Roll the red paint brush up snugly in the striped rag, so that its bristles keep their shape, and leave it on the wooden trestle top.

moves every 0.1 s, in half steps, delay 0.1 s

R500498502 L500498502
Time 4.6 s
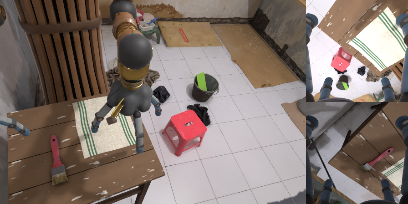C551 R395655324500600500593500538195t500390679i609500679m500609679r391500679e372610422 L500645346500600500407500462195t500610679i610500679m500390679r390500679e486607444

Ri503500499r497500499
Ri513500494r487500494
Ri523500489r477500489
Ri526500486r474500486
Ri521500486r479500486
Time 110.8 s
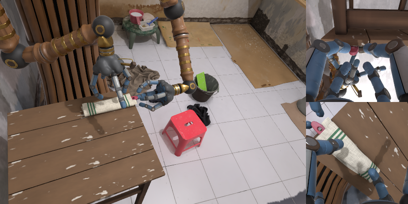C551 R482679402515594468411499455077t500453679i644500659m500549679r354500658e378660426 L515700417407500462526573437046t500533679i533500678m500467678r467500679e547630514

R511506498504490501500t500513500m500487500 L507498507519500507500
R512506500504490501500t500513500m500487500 L499498504529500511500e517488495
R512506500504488501500t500513500m500487500 L497498504532500513500e519486493
R512508500504486501500t500513500m500487500 L499496504532500513500e519488493
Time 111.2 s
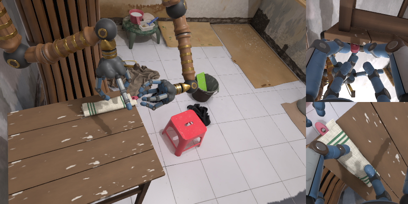C551 R485681402516595473415499448044t500470679i644500659m500534679r354500658e380660426 L516700418407500462519586452046t500533679i533500678m500467678r467500679e550627513

R512510500504486503500t500513499m500487499 L497496504532500513500
R512512500504486503500t500513499m500486499 L498496502532500513500
R510512500504486501500t500506500m500487500 L500498502532500513500
R511512498504484501500t500505500m500494500 L499498504533500511500e519486493
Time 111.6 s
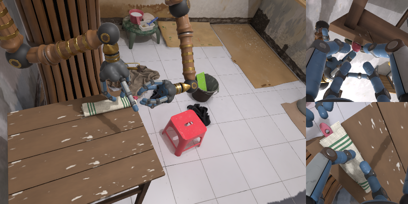C551 R488684402517596477421499439014t500485679i644500659m500518680r354500658e382660426 L517700419407500462509597476046t500533679i533500678m500467678r467500679e553625512

R509512497506484503500t500501500m500497499 L497496504533500511500e522484491
R508512499506486503500t500506498i500500499m500493496r502500501 L498496502532500513500e518488491
R508512501505486505500t500501500i501500498m500497500r500500499 L497498504532500513500e515490492
R506512501505486505500t500503498i501500499m500495498r500500501 L497496504532500513500
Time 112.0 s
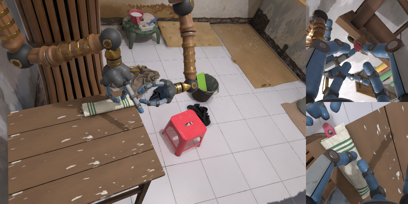C551 R490687402516597483429499430003t500489678i642500661m500512678r356500659e384660426 L516700419407500462499600501046t500533679i533500678m500467678r467500679e558622511

R504514499505488505500t500506496i500499500m500490494r503500503 L498496502530500513500e504498499
R504514499505488505500t500498501i505500496m500501501r499500500 L498498502531500511500e495504503
R502514498505488505500 L495498503533500511500
R500512500504490503500r498500498 L497496504532500513500
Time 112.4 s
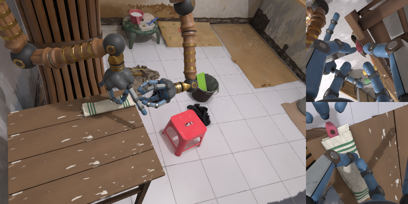C551 R492690402513598489436500423003t500488678i643500661m500511678r354500658e387659426 L516699420407500462489596526046t500533679i533500678m500467678r467500679e558621512

R500514500504492503500t500499501i504500496 L499496504532500513500e503498496
R500516500504492503500r499500499 L498496502532500513500e494504501
R500516500502494502500r496500496 L498498502532500513500e500502498
R498518500502496502500i504500496 L497498504532500513500e509496495
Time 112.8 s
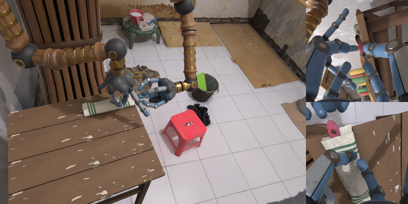C551 R492694402511599491441500419005t500487679i643500660m500512679r356500660e387659426 L516699420407500462479584549046t500533679i533500678m500467678r467500679e559621512

R498520500r497500497 L497498504532500513500e502498498
R500520500r496500497 L498498502529500511500e493506503
R498514502 L498498502517500507500e493506503
Rr498500498 Le498504500
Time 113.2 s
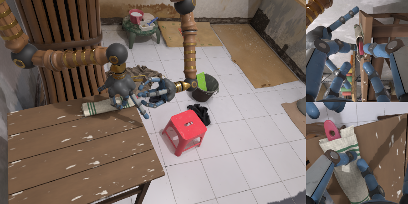C551 R492698401511599492442500419005t500488679i643500660m500512679r354500658e387659426 L516699420408500462473571565046t500533679i533500678m500467678r467500679e558621512

Rm500501500
hold
Lt500498500i498500500m500501500r502500500
R498500500 Lt500492500i492500500m500507500r508500500
R498502502t500499500 L500498500t500488500i489500500m500511500r511500500
R498502502 L498498500t500488500i488500500m500511500r512500500
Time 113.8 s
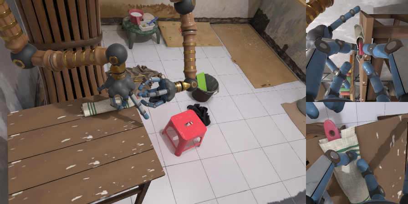C551 R492698401511599492442500419005t500488679i643500660m500513678r354500657e386660426 L516699420408499462473571565037t500527679i529501679m500470679r471500679e558621512

L496498499t500488500i488499500m500512500r512500500
L494498499t500495500i489499500m500512500r511500500
L494498499t500495500i494500500m500505500r506500500
Rt500498501 L494498499t500499500i498500499m500503499r503500499
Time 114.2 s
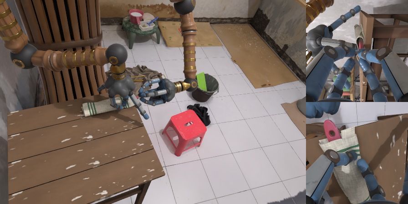C551 R492698402511599492442500419005t500488678i643500660m500513679r354500657e386660426 L516699420408499462473571565011t500515679i515500679m500484679r484500680e558621512

L492498499t500494497i493500496m500507496r507500496
L490498498t500499500i498500500m500502500r502500500
L490498498t500497499i495500498m500504498r505500498
L488498496t500492496i489500493m500511494r512500493
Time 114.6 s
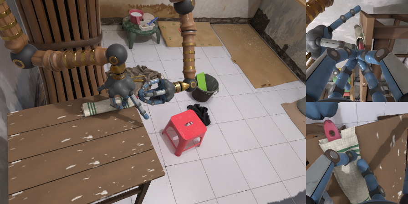C551 R492698402511599492442500419005t500488678i643500660m500513679r354500657e386660426 L514699420408499462473571565006t500513679i513500679m500487678r487500679e558621513

L488498496t500499500i500500501m500501500r500500501
L486498498i501500501m500500501r499500501
L486498498t500499499i498500499m500501499r502500499
L487500496t500494497i492500495m500508496r508500495
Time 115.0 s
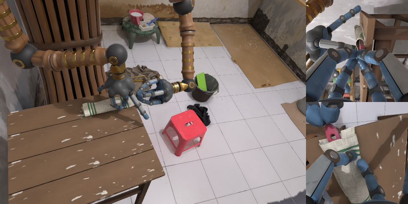C551 R492698402511599492442500419005t500488678i643500660m500513679r354500657e386660426 L512698419408499462473571565006t500513679i513500679m500487679r487500679e557622513

L487500494t500495497i493500496m500506496r507500496
Rt500498501 L485498493i494500497m500506497
Rt500498502 L485498495t500496498
L484498497
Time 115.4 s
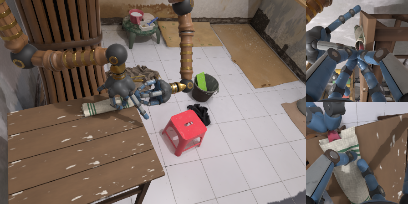C551 R492698401511599492442500419006t500488678i643500660m500513679r354500657e386660426 L509699417408499462473571565004t500511678i511500678m500488678r489500678e556623513

Rt500497502 L486498498i494500497m500506497r507500497
L488500496i495500497m500505497r505500497
Rt500497501 L488500496t500498498i497500498m500503498r504500498
L490498496e505498493
